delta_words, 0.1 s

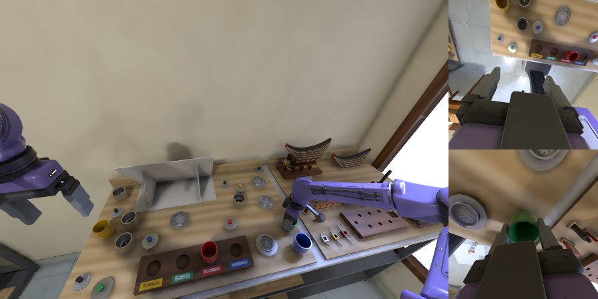R 287 651 373, 0 100 0, 62 0 78, 58. L -356 304 194, 0 100 0, 98 0 18, 94. Base. Camera 716, 0 58 81, 100 0 0

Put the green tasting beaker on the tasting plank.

R down 2 tipaway 0 close 13 L away 1 B500500500
